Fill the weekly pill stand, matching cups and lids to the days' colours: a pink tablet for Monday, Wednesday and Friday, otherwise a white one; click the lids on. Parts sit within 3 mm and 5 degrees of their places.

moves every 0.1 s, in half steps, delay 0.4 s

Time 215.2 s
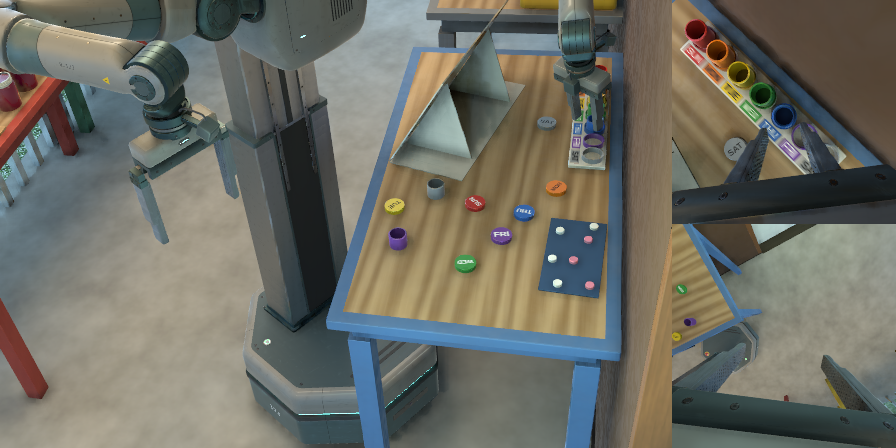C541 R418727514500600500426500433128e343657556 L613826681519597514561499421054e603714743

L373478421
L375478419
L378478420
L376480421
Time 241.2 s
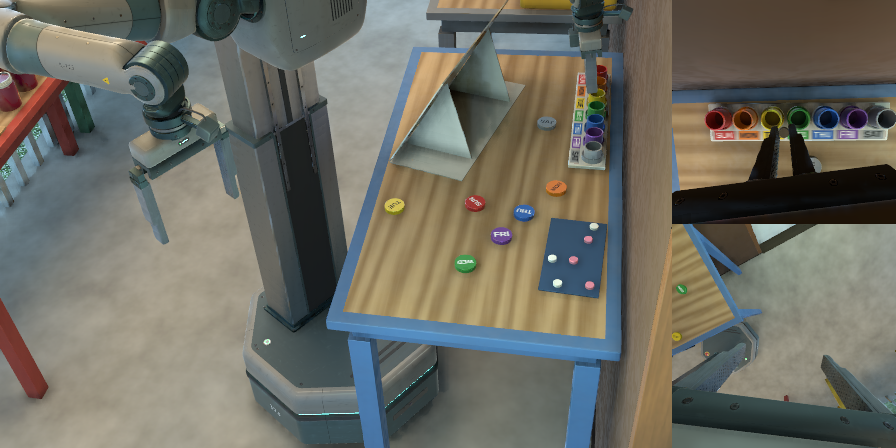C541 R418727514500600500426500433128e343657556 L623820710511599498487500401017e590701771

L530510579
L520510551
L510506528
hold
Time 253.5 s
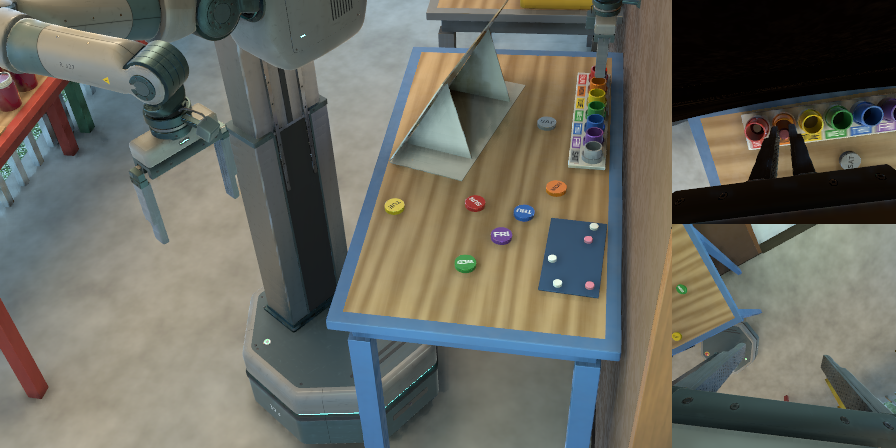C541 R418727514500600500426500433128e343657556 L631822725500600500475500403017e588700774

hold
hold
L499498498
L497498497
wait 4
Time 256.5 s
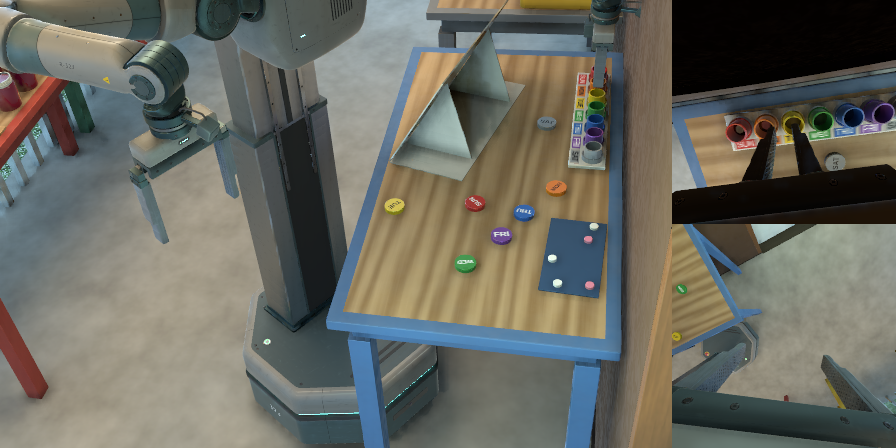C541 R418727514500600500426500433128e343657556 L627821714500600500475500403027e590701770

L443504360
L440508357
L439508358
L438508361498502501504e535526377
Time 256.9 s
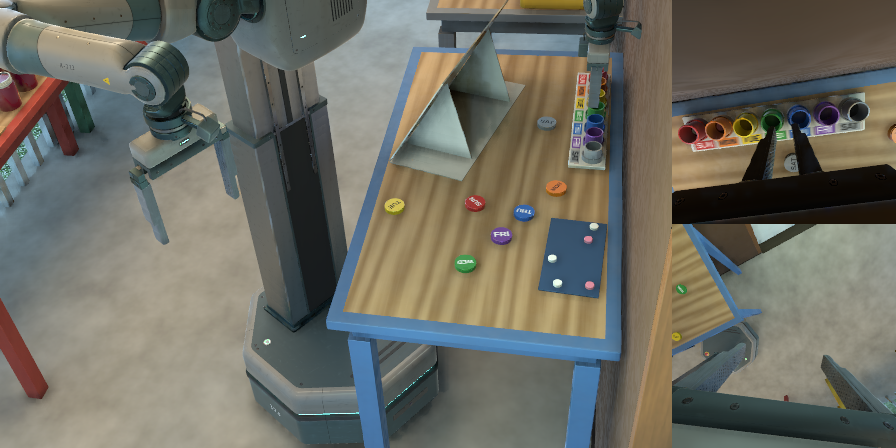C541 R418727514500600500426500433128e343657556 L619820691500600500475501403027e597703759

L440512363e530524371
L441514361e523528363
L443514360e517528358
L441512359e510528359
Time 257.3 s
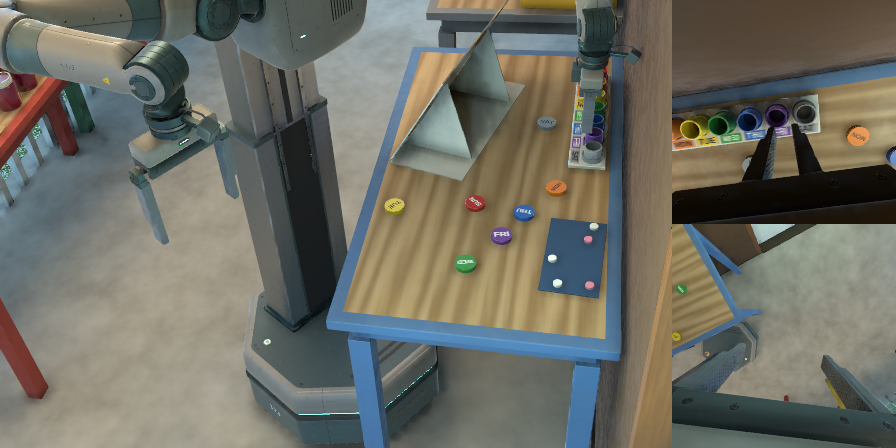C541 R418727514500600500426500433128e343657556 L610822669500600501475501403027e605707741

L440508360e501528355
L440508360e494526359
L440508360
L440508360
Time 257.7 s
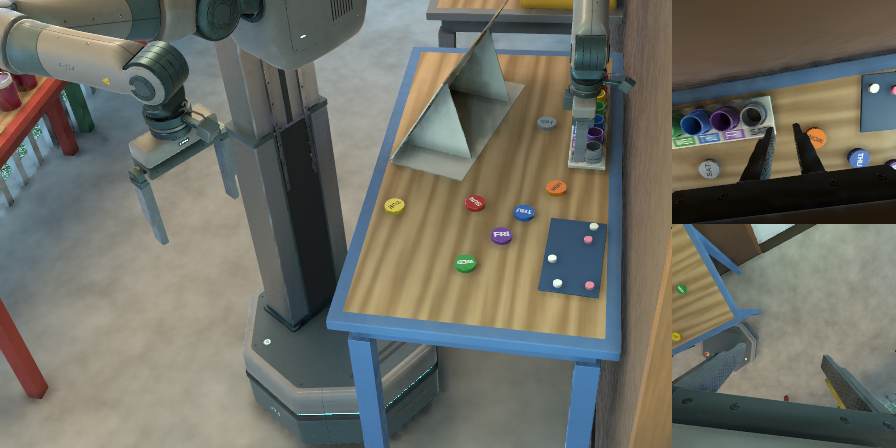C541 R418727514500600500426500433128e343657556 L601824646499600501474500403031e609711720

L440508357
L443506357
L444508359
L448512363
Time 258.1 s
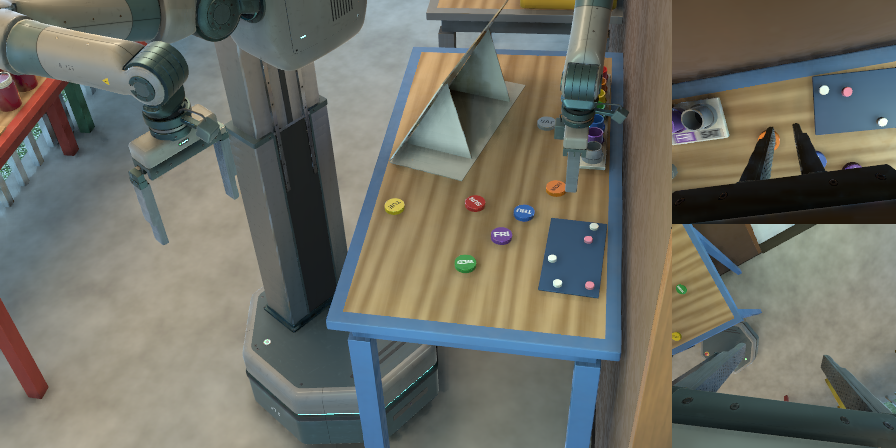C541 R418727514500600500426500433128e343657556 L592826623499600501474500403031e609715698

L450516375
L456520391
L466520419
L476520447
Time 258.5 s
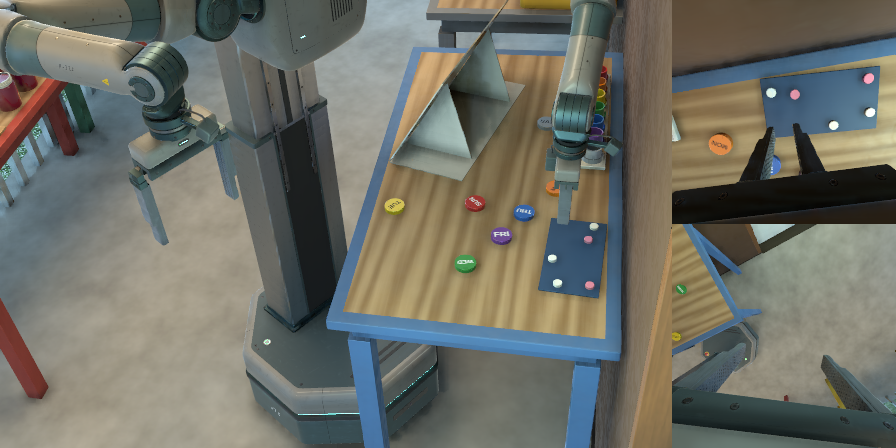C541 R417727514500600500426500433128e343657556 L584827600499600501474501403031e604720676

L485514473
hold
hold
hold
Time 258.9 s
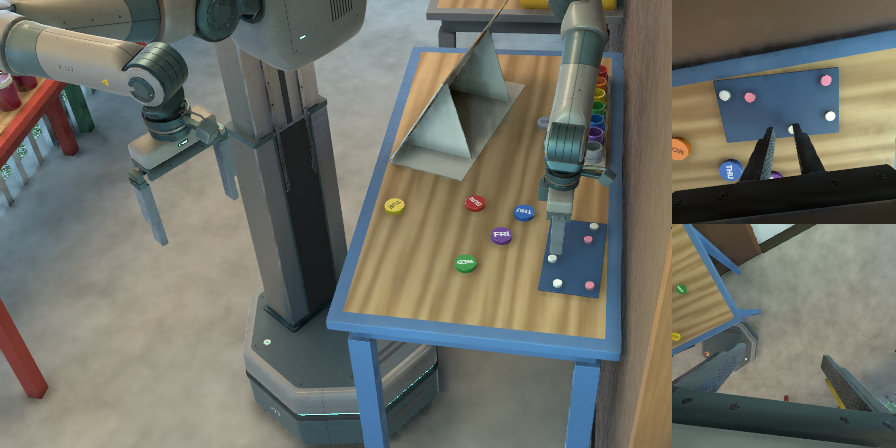C541 R417727514500600500426500433128e343657556 L577831583499600501474501403031e596724658

hold
hold
hold
L501498504
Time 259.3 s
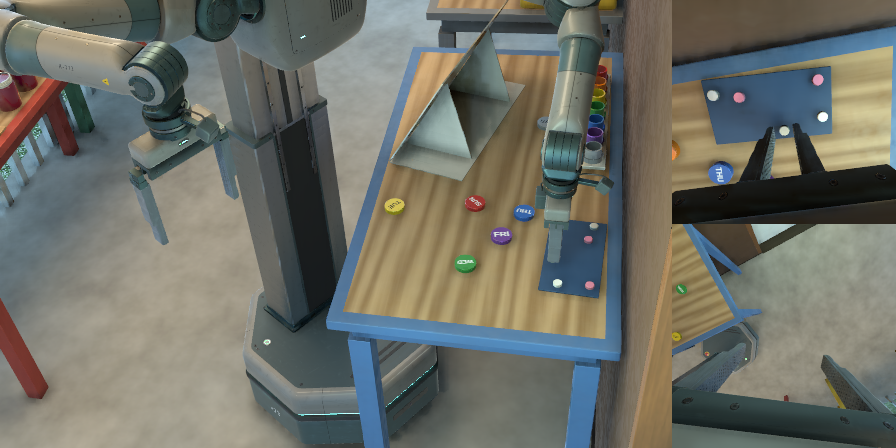C541 R417727514500600500426500433128e343657556 L576832581499600500474500403031e593726655

hold
hold
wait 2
L498506504
L497514505
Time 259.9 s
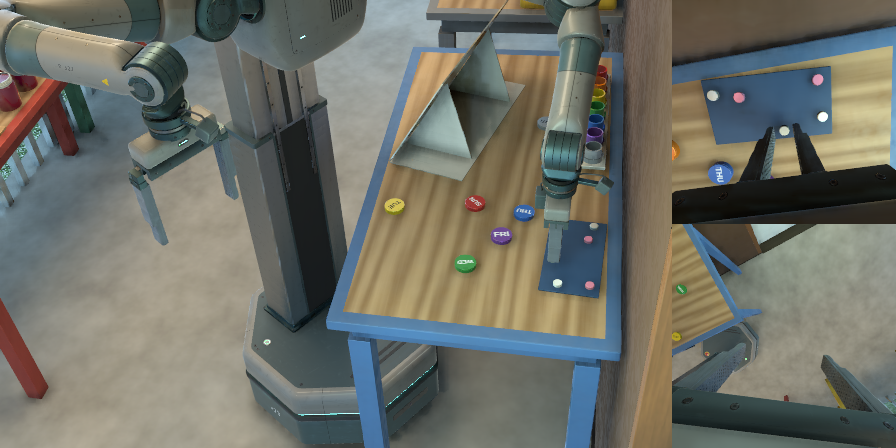C541 R417727514500600500426500433128e343657556 L576832581499600500474500403031e593726655

L494520505
L495518504
L497514505
L498510504
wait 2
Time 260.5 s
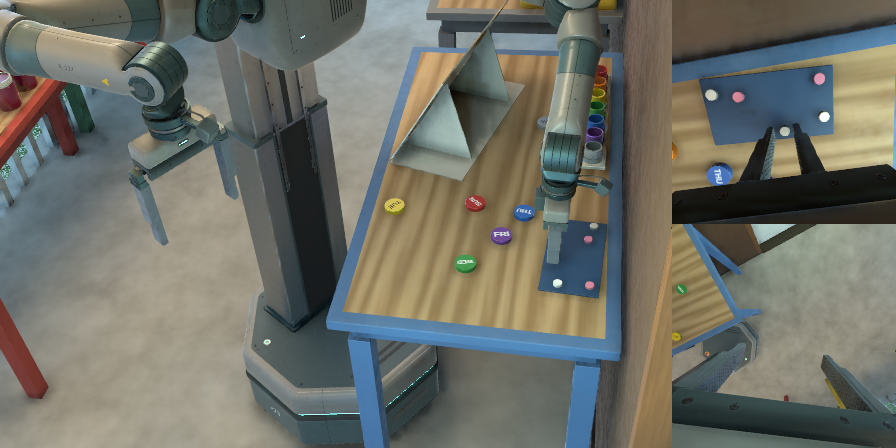C541 R417727514500600500426500433128e343657556 L575834581499600500474500403031e593727655

hold
L501498504500500500470
hold
L501500504
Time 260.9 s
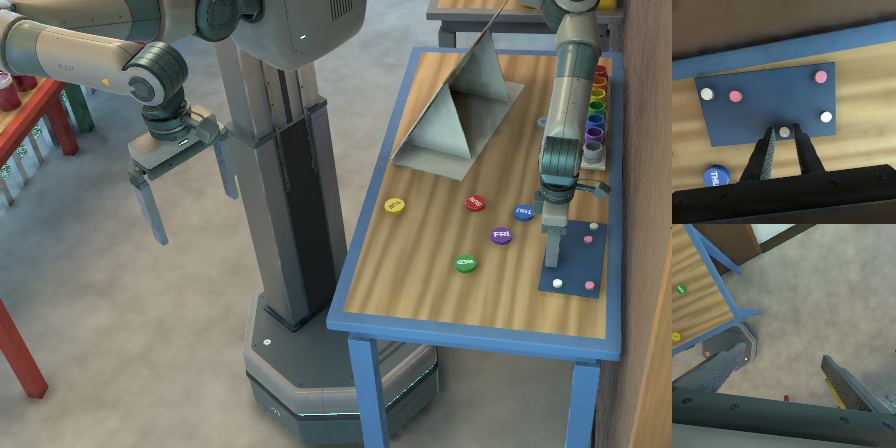C541 R417727514500600500426500433128e343657556 L575836581499600500474500403031e592729655

hold
hold
hold
hold
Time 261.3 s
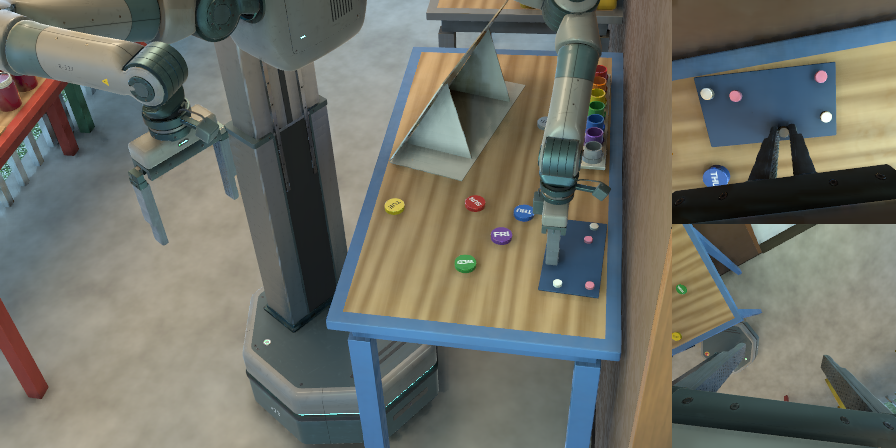C541 R417727514500600500426500433128e343657556 L575836582499600500474500403017e592729655

L502490506e503490497
L503480513
L512470539
L522464570
L537464600
L546466623
L552470637
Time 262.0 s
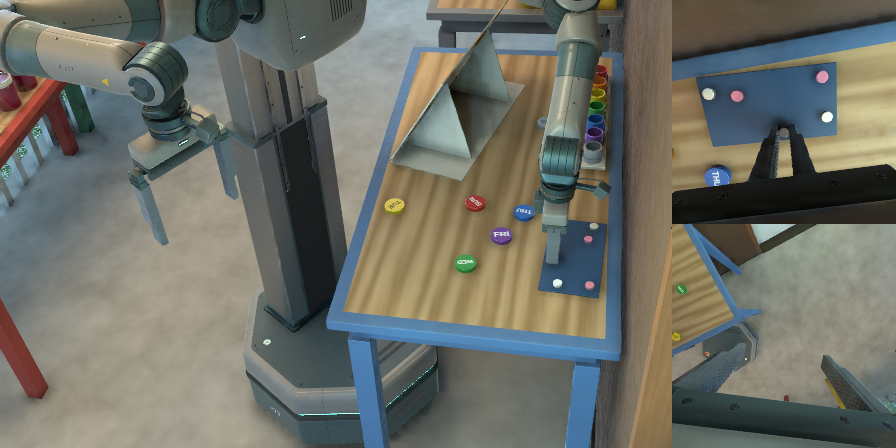C541 R417727514500600500426500433128e343657556 L575835582500600500474500403017e593727655

L554474642
L556478641
L555482637e532468625
L555482637e526466630
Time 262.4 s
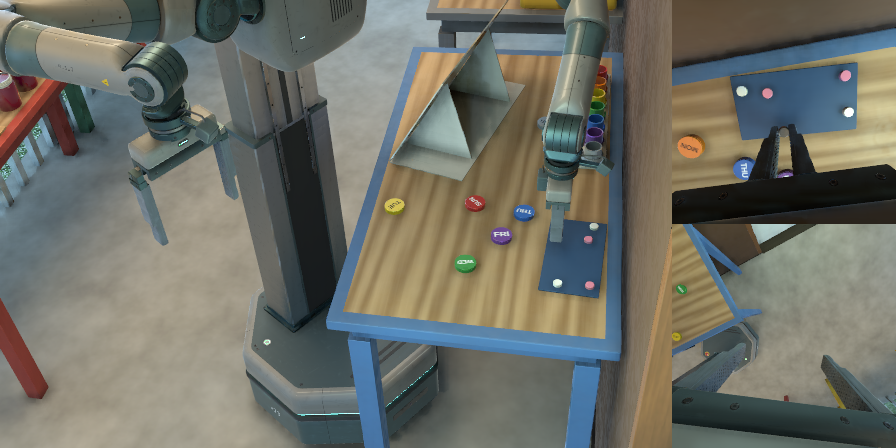C541 R417727514500600500426500433128e343657556 L580830595500600500474500404017e601722668

L555482640e518466631
L556484644e511470634
L556484644e504470635
L556486644
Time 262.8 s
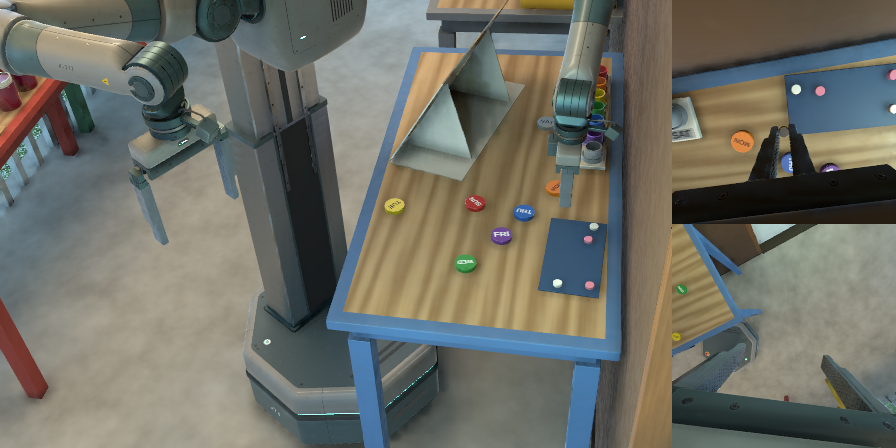C541 R417727514500600500426500433128e343657556 L589827617500600500474500403017e608718689

L557484643500498500500
L558484644
L560486646
L554486642
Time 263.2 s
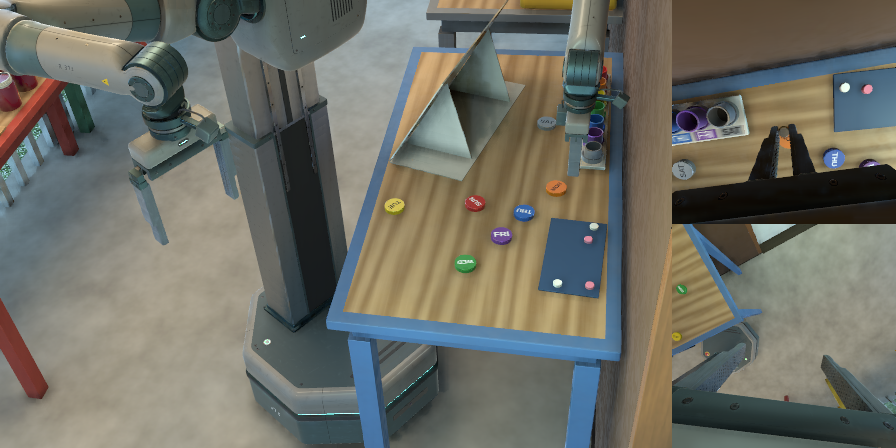C541 R417727514500600500426500433128e343657556 L598824639500600500474500404017e610712711

L552486639
L555486637e461472609
L559486639
L562490639
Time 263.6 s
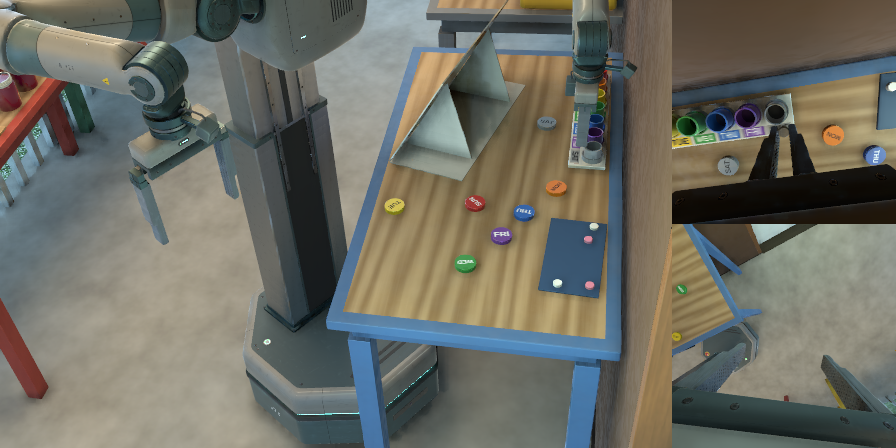C541 R418727514500600500426500433128e343657556 L607822662500600500474499403017e607708734

L562496639
L555502631502500499500
L546504618
L533508590
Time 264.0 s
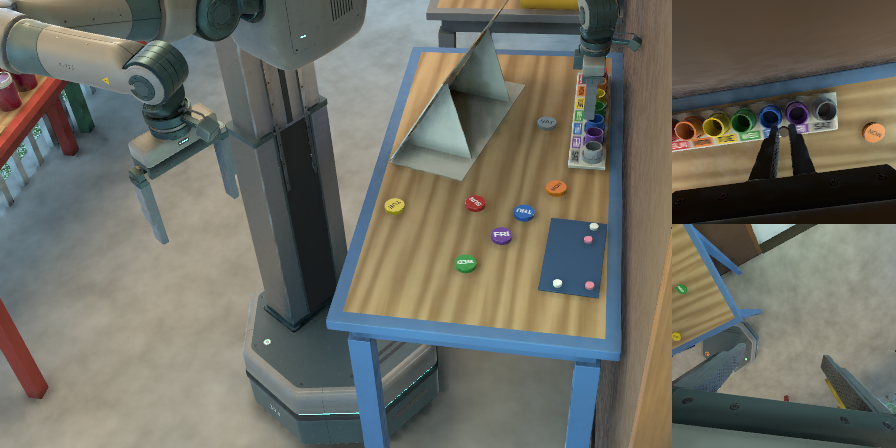C541 R418727514500600500426500433128e343657556 L616820684499600500474499403017e601704752

L522510560
L513508534
hold
hold
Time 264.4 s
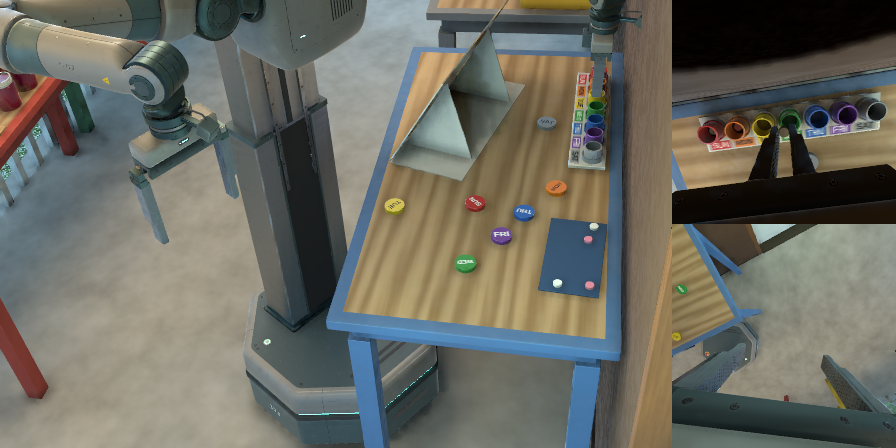C541 R418727514500600500426500433128e343657556 L625820705499600500474500403017e594702765

hold
hold
hold
hold
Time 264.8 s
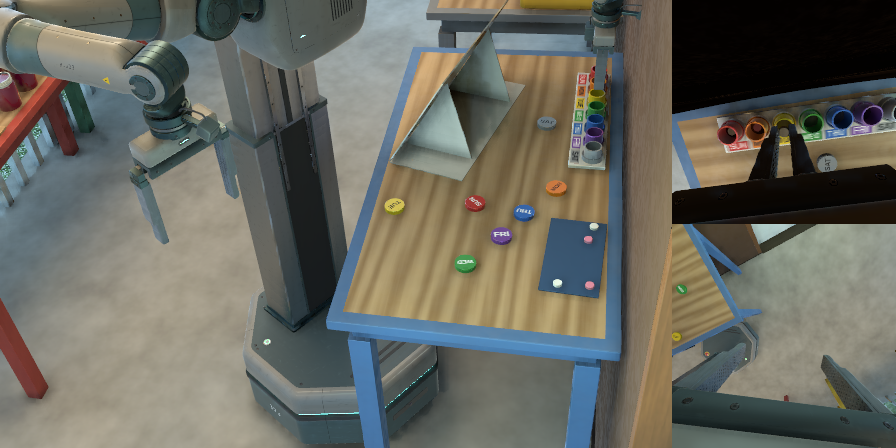C541 R418727514500600500426500433128e343657556 L628821712500600500474500403017e592701768

L497500500
L496500498
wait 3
L496506501
L496514501
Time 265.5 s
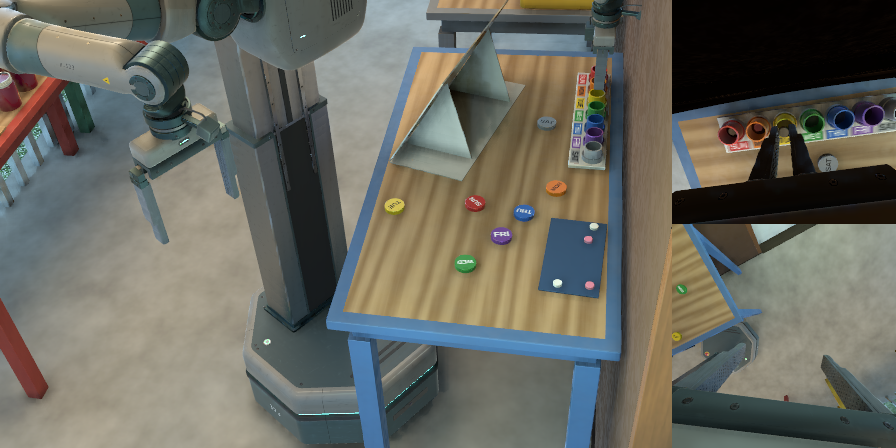C541 R418727514500600500426500433128e343657556 L628822712500600500474500403017e592701768

L496520501
L497522500
L498518501
L497512503500500500514
L498504501500500500509
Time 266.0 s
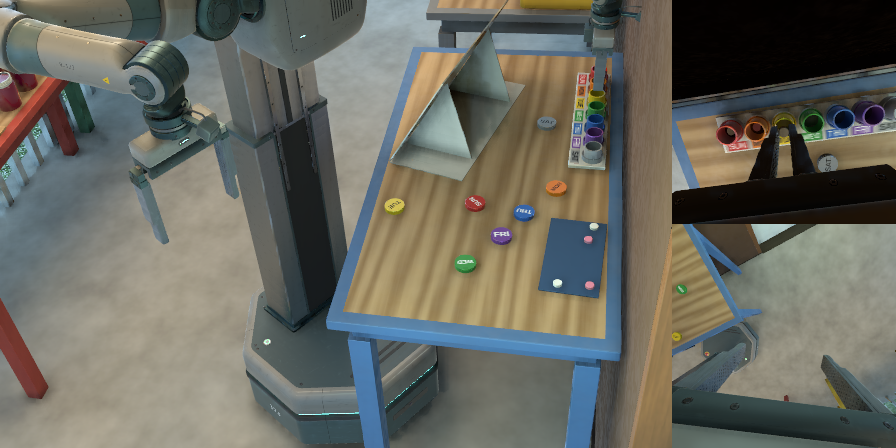C541 R418727514500600500426500433128e343657556 L627823712500600500474500403017e592701768

hold
hold
hold
hold
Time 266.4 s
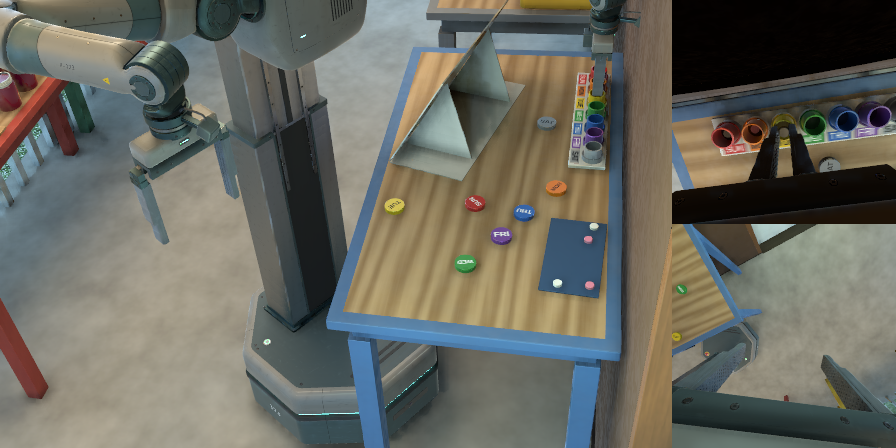C541 R418727514500600500426500433128e343657556 L627826712500600500474500403025e593702766

hold
L497492503500492500526
L495488507500480500500
L492488512500462500500
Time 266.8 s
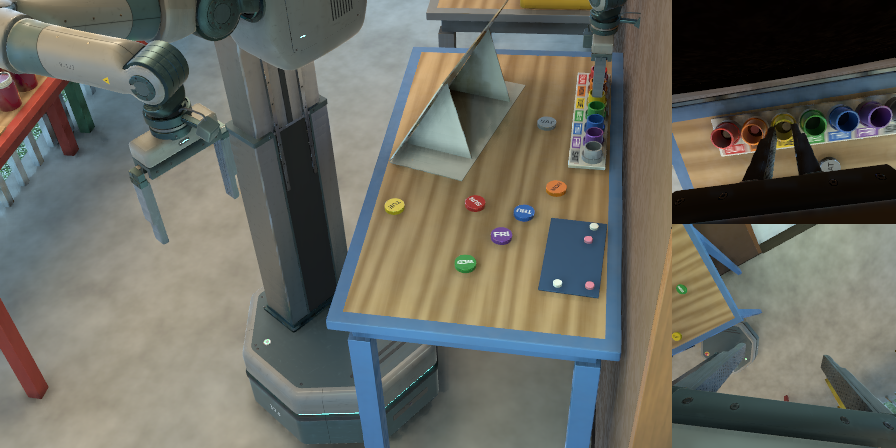C541 R418727514500600500426500433128e343657556 L627826712500600500474500403026e593703766

L490492516499446498500
L487496522500432500500
L485498523500424500500
L485498523500424500500
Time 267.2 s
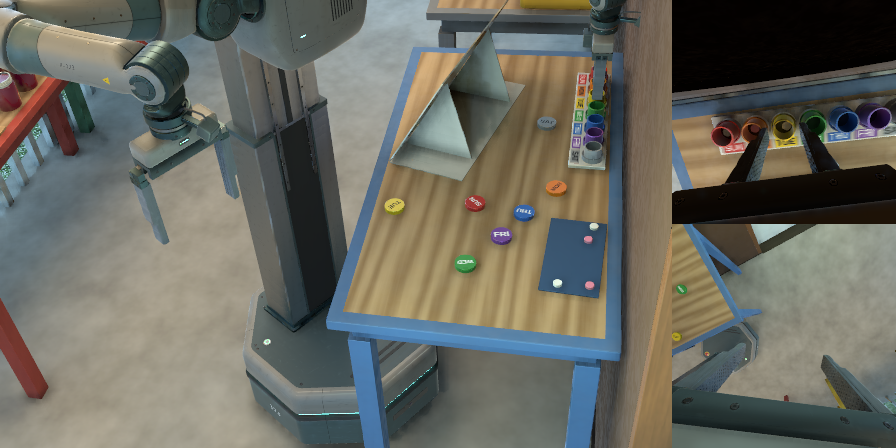C541 R418727514500600500426500433128e343657556 L627825712500600500478500402052e593702766

L485498523500428500500
L490498519500440500500
L492498515500456500500
L494504508500472500500
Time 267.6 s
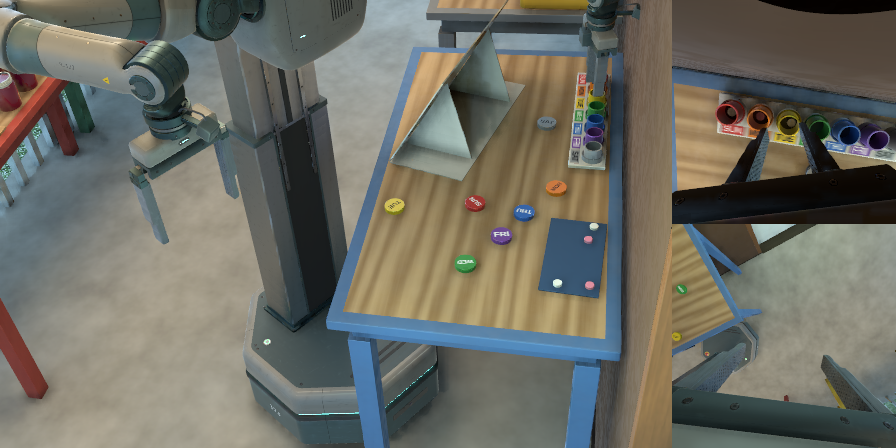C541 R418727514500600500426500433128e343657556 L625825714500600500506500400052e591702769

L495510507
L497520503
L497528503
L497532500
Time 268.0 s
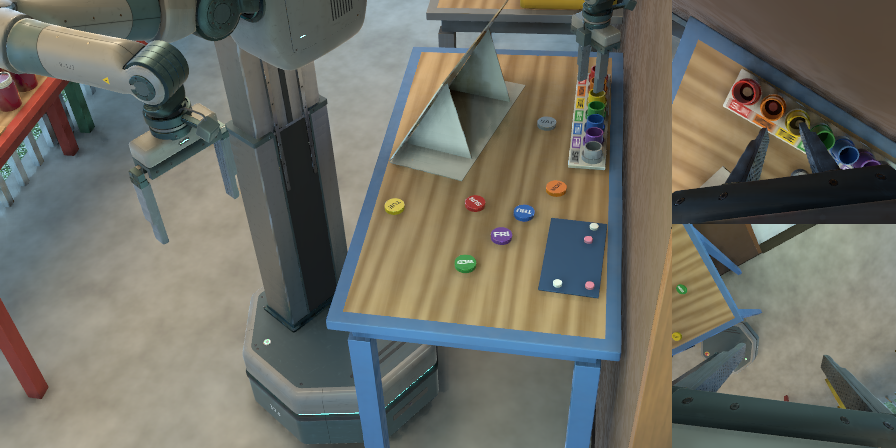C541 R418727514500600500426500433128e343657556 L624825718500600500545500411052e589701771

L497530500
L497524500
L497518500
hold
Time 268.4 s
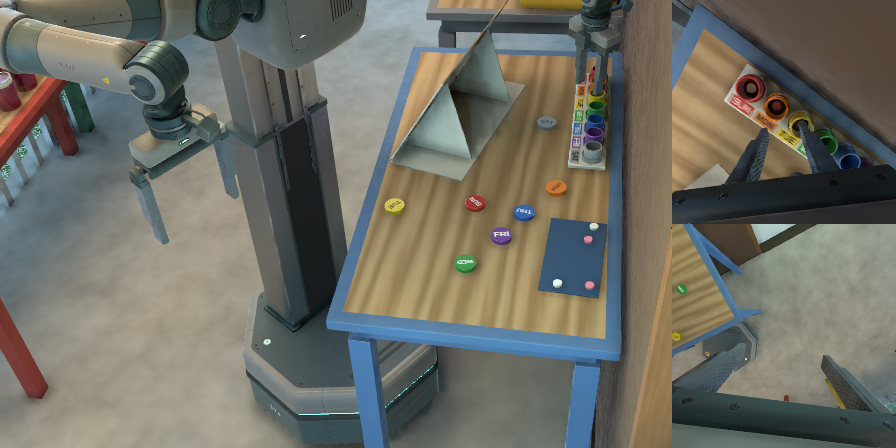C541 R418727514500600500426500433128e343657556 L623827718500600500550501414052e590702770

hold
L498502504
L500502506
L499502508
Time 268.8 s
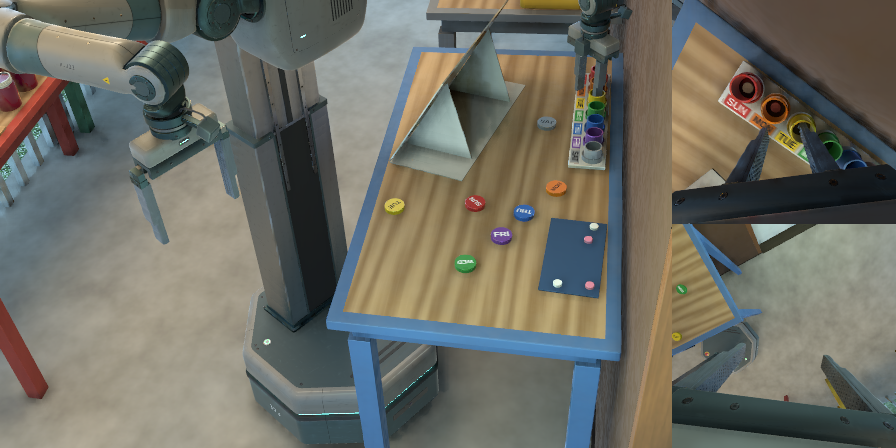C541 R418727514500600500426500433128e343657556 L623832718500600500550500414052e592703768

L499502508500500500500
hold
L500500506
L500494506
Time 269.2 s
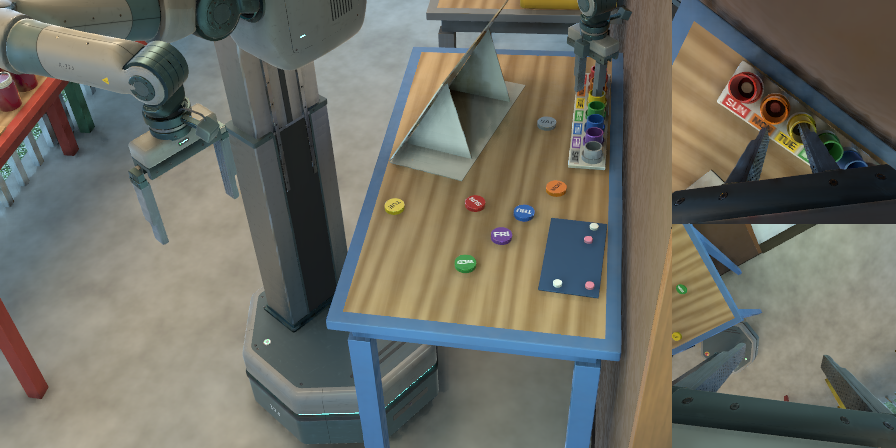C541 R418727514500600500426500433128e343657556 L623832718500600500550500414052e592703768

L498486504
L500468503
L498452501
L500454497
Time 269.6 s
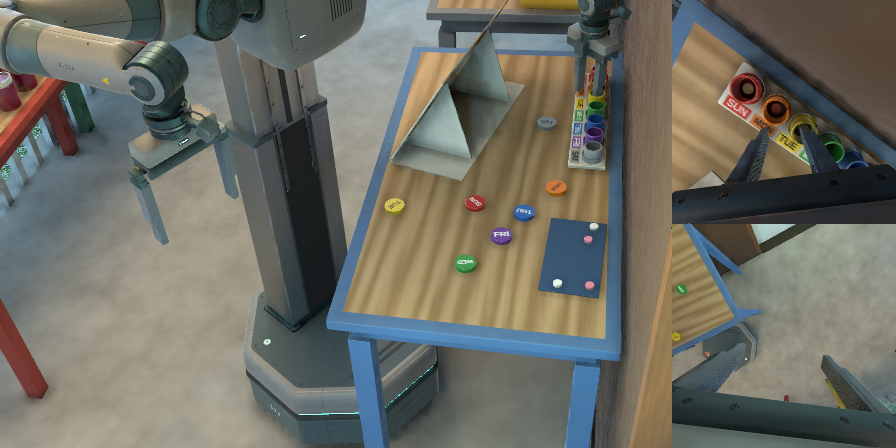C541 R418727514500600500426500433128e343657556 L623832719500600500550500414052e591703768

L504464489
L511480475
L516490466
L519496463
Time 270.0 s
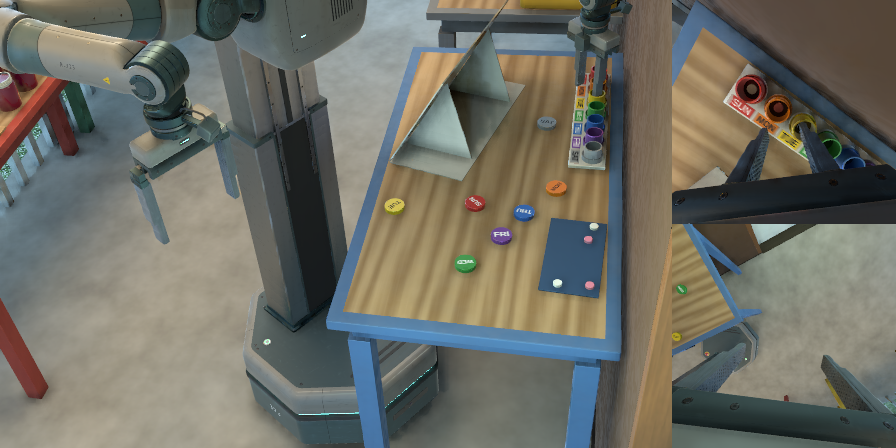C541 R418727514500600500426500433128e343657556 L623829719500600500550500414052e590702770

L516498469
L509498482
hold
hold
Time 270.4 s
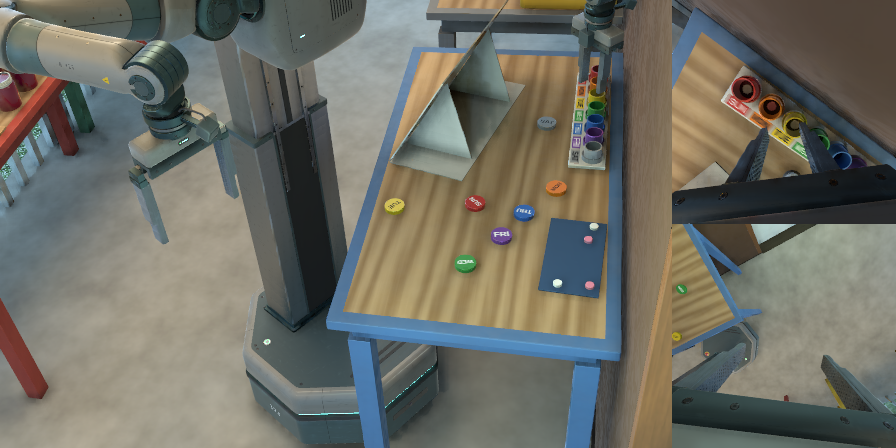C541 R418727514500600500426500433128e343657556 L625824715500600500550500414052e590701770

hold
hold
hold
L498492491500504497500
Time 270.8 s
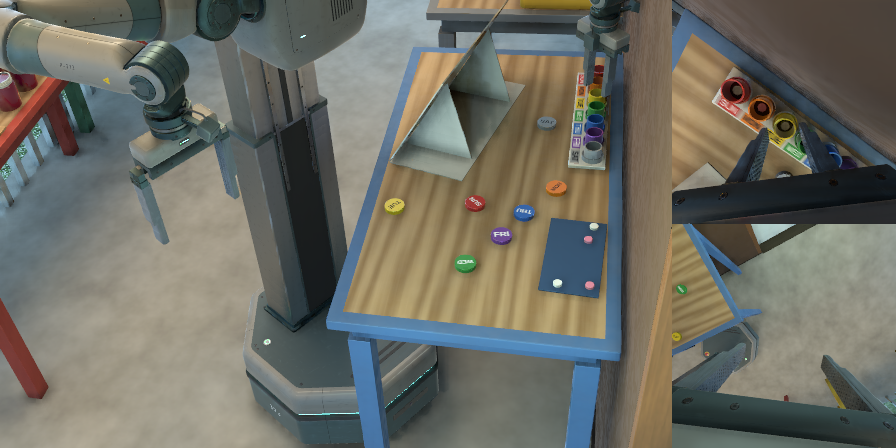C541 R418727514500600500426500433128e343657556 L627824712500600500550500414052e592702767

L495486478500508497500
L486476452502516493500
L477470426504522492500
L470476399505522491500
L466484382504520492500
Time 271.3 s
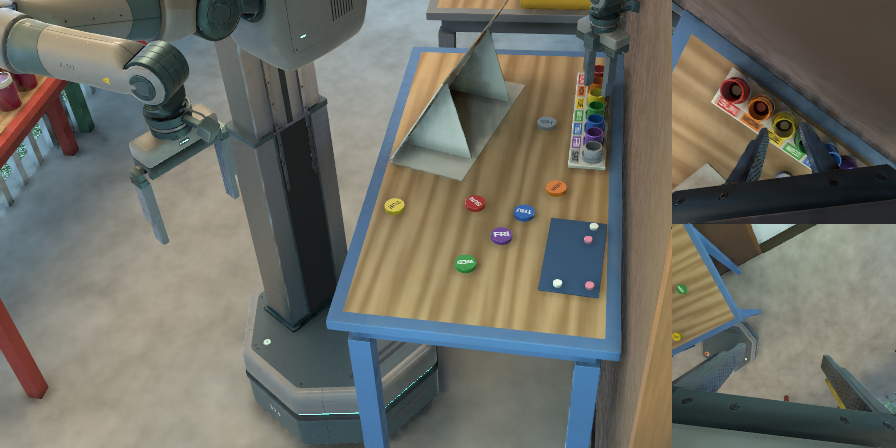C541 R418727514500600500426500433128e343657556 L627824712500600500550500413052e592702767

L463494369502516493500
L462500365502512496500
L464504363502508496500e546528390
L468504365500506497500e543528383
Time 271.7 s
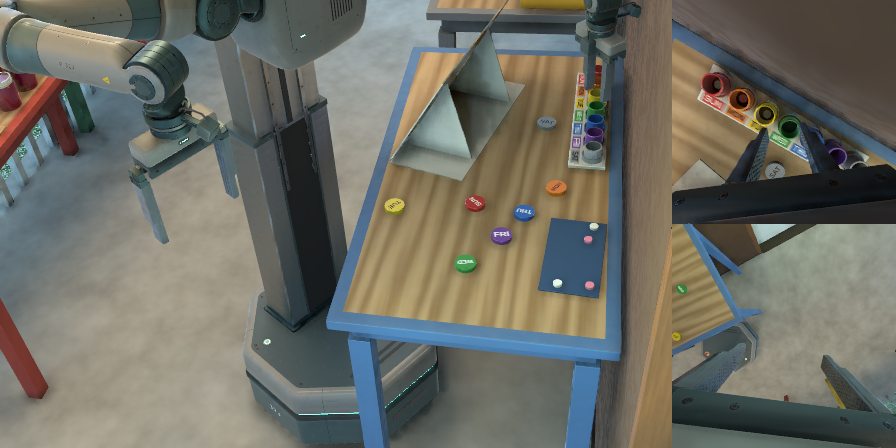C541 R418727514500600500426500433128e343657556 L623820700504600502540500408052e594703764

L465502365500506497500e539524381
L463502366500504497478e533524378
L462504365500504497500
L462506362500504497500
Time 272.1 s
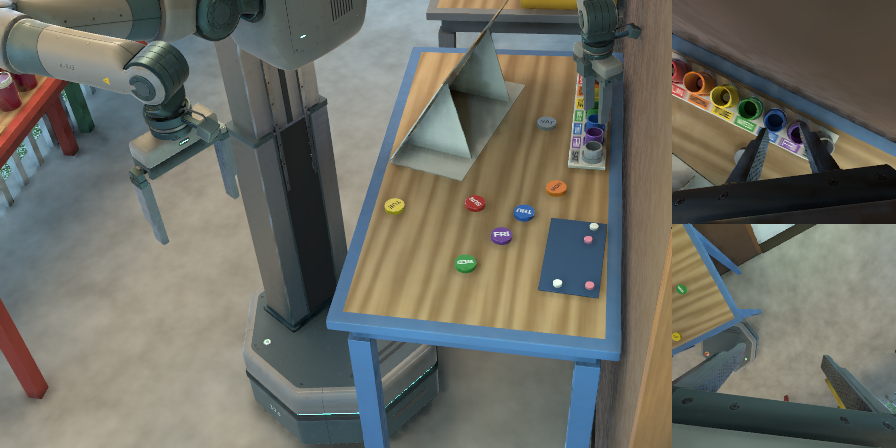C541 R418727514500600500426500433128e343657556 L618821678507600503534500406052e601708750

L463510359
L464514361499504498500
L461518360499504498500
L460520359499504498500
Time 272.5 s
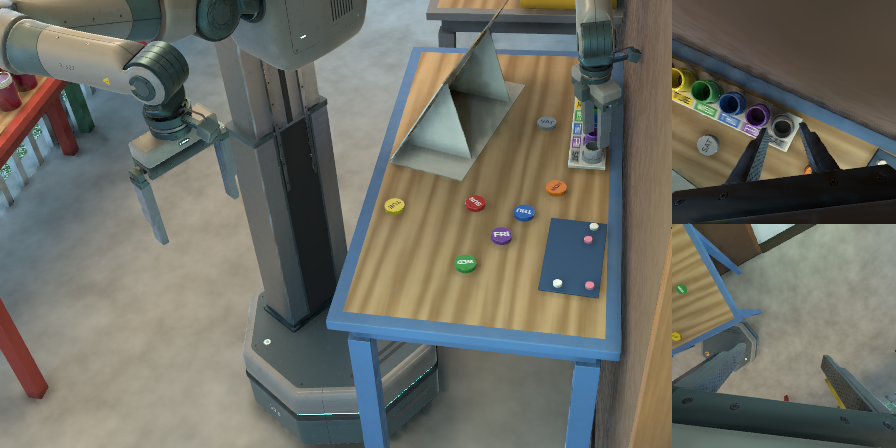C541 R418727514500600500426500433128e343657556 L613821656509600503532500405052e607712731

L460522359500504497500
L463522359e476528356
L462522362499504498500
L462522365499504498500
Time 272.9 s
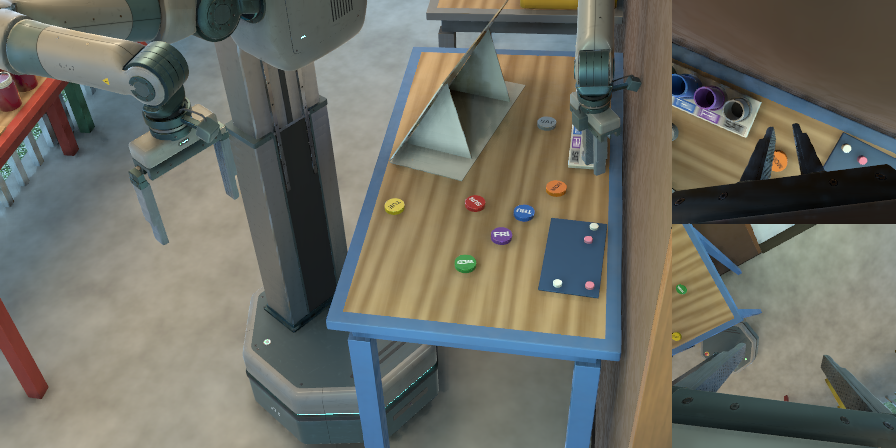C541 R418727514500600500426500433128e343657556 L608823636509600503530500405030e609717710

L464522376499504498500
L467524392
L475522424499502498500
L484520450
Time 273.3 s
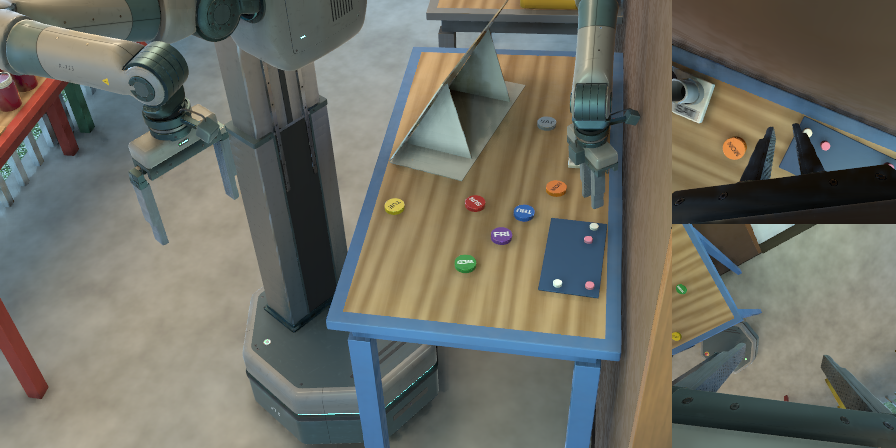C541 R417727514500600500426500433128e343657556 L602828611510599504528501404030e606722687

L494512477
hold
hold
hold
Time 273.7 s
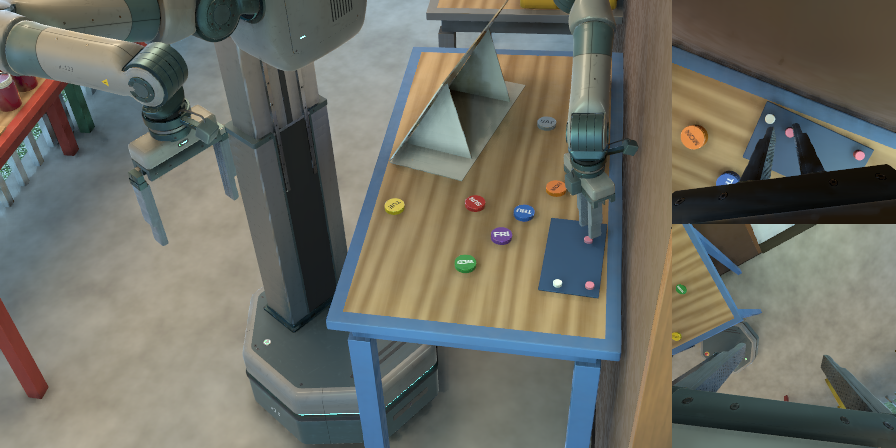C541 R417727514500600500426500433128e343657556 L597832594511599504526501404030e600726669

hold
hold
hold
hold
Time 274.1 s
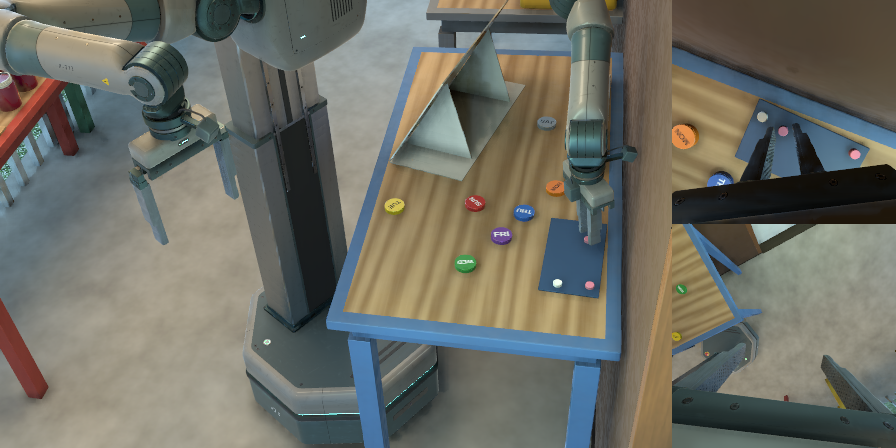C541 R417727514500600500426500433128e343657556 L597833592511599503526500403030e598728666

L501498504
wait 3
L498504504
L497510505
L495516507
L495516507
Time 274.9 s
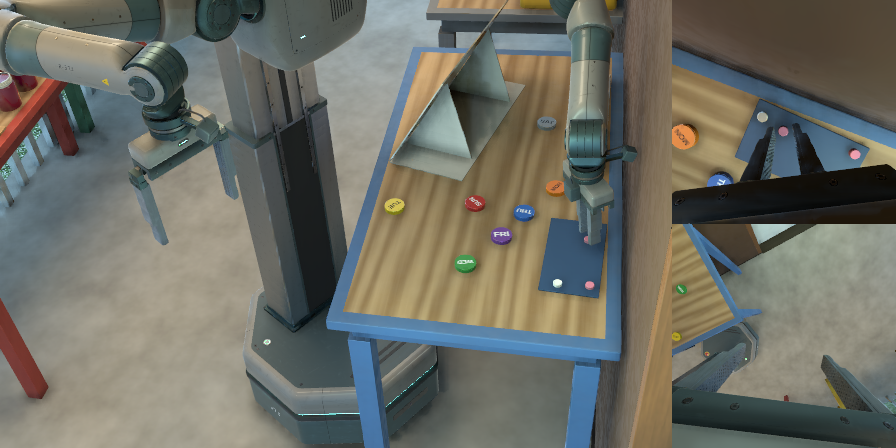C541 R417727514500600500426500433128e343657556 L597833592511599503526500403030e598728666

hold
L498506504
hold
L500500503500500500470
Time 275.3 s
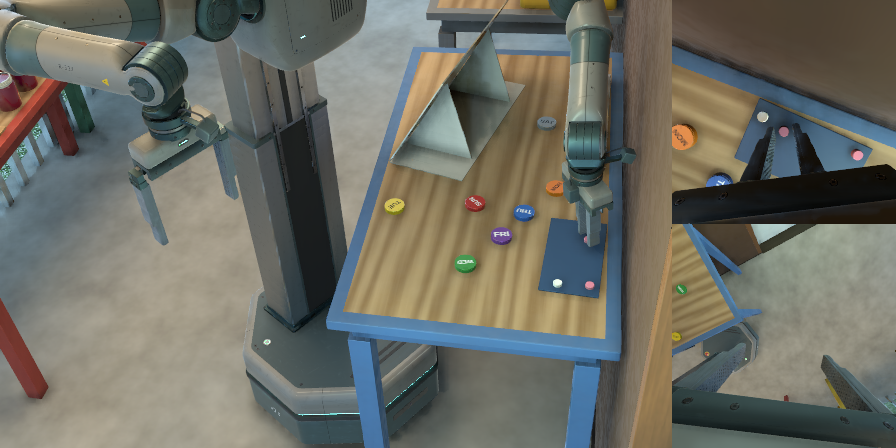C541 R417727514500600500426500433128e343657556 L596835593511599503526500403030e598729666

hold
hold
hold
hold
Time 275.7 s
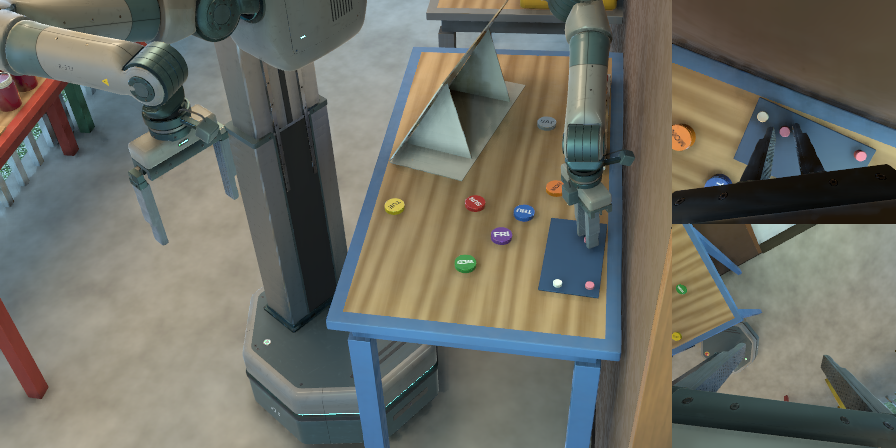C541 R417727514500600500426500433128e343657556 L596836593511599503526500403030e597730666

hold
L501486504
L502474512500504500500
L507460533500512500500
L515452558500520500500
L525450589500528500500
L531452612500530500500
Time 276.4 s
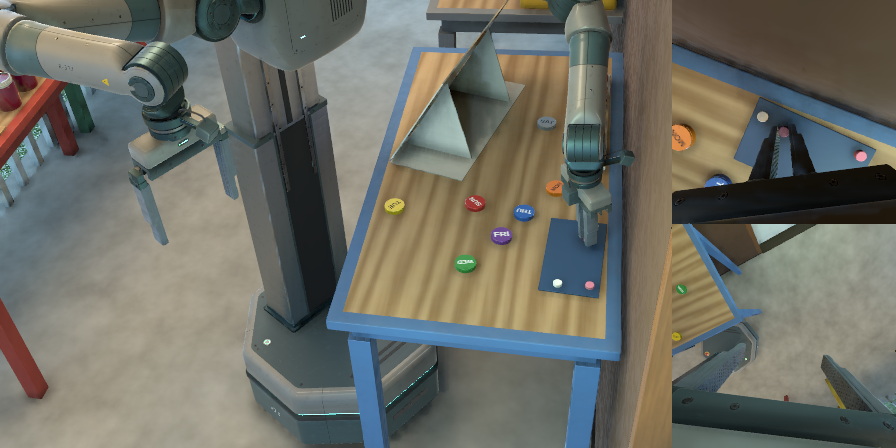C541 R417727514500600500426500433128e343657556 L596836593511599503526500403017e597729666

L536460629500528500500
L536466637501522502500
L536474642501516502500
L533480642501510502500e518466631
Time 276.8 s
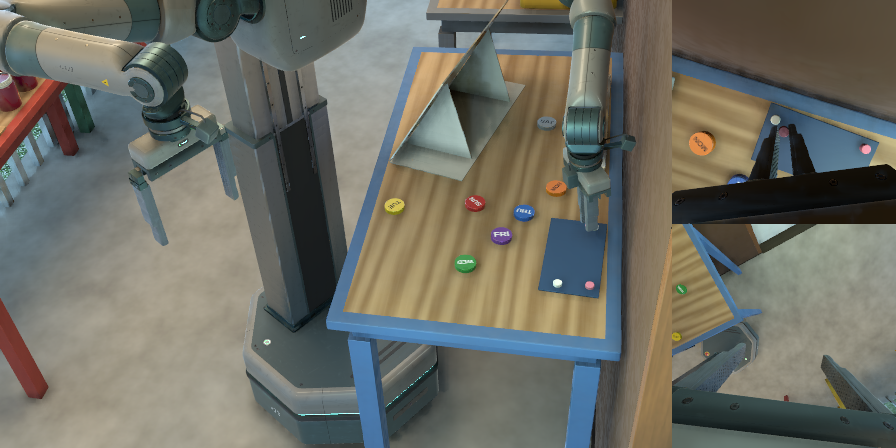C541 R417727514500600500426500433128e343657556 L598829600512599502517500401017e602724674

L534486644500508500500e511466632
L536488642500508500500
L536488642500508500500
L536488642501508502500
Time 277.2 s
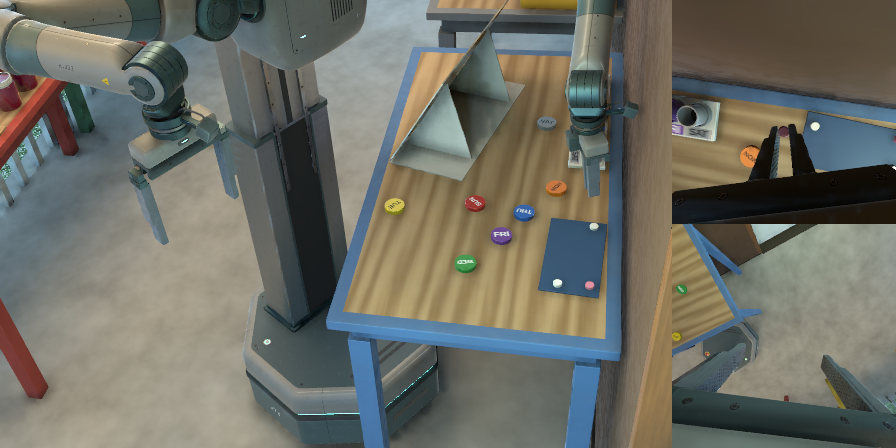C541 R418727514500600500426500433128e343657556 L603824618512599500505500400017e608718696

L537488644501512502500
L540488644501514502500
L538486645500516500500
L538486645500518500500
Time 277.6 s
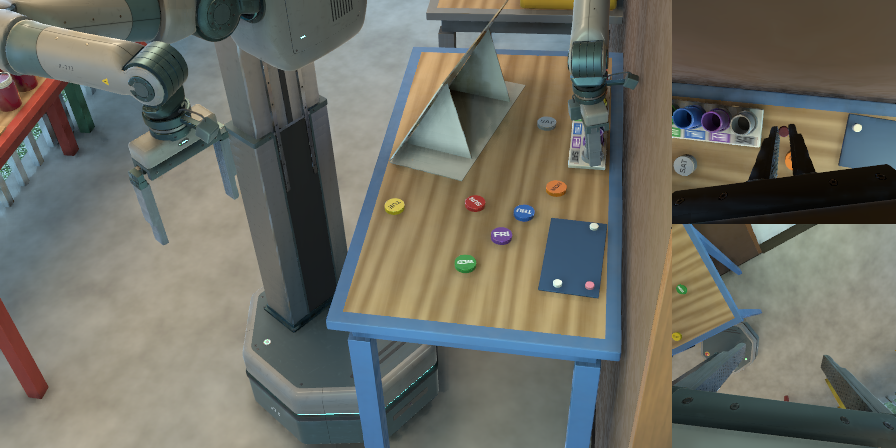C541 R418727514500600500426500433128e343657556 L609821643512599499499499400017e609713717

L537488644500520500500
L537492641502522499500
L536498629502520499500
L530502611502518499500
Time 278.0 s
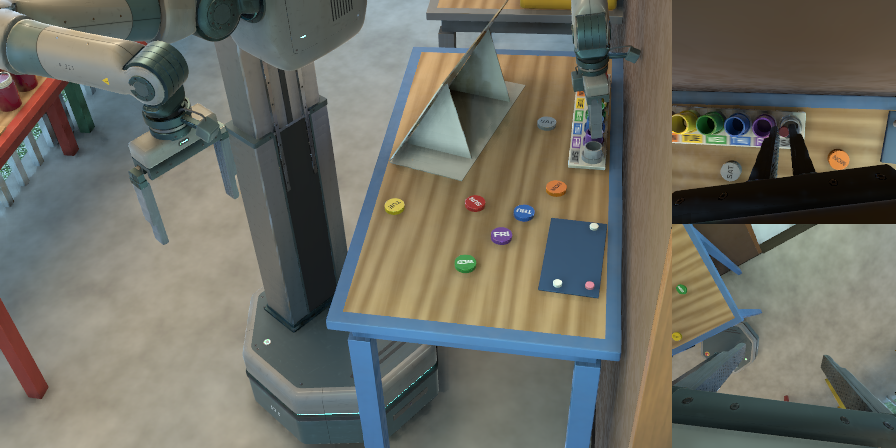C541 R418727514500600500426500433128e343657556 L614820663511599499493500400017e605708739

L521510581500512500500
L512516552500508500500
L506514529
hold
